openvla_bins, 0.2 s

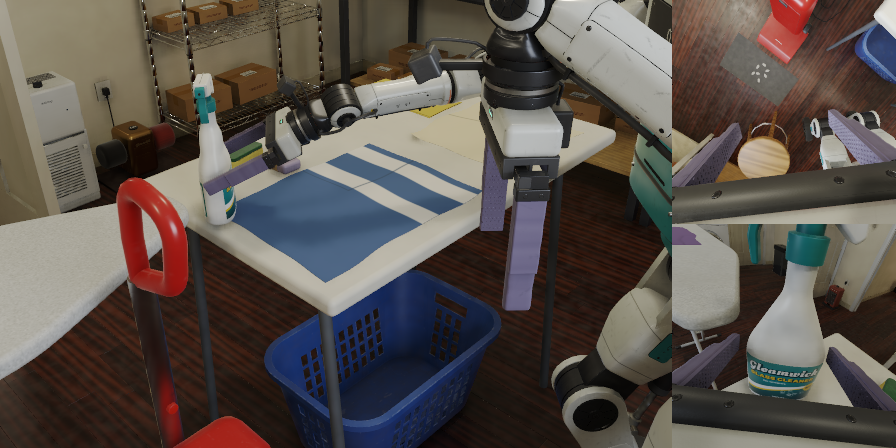R -221 -100 1331, -89 42 18, -7 -51 86, 128. L 167 31 725, 3 86 51, 2 -52 86, 128. Camera 687, -3 -86 -51

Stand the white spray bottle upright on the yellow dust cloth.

112 136 132 128 128 128 255 128 128 128 128 128 128 255
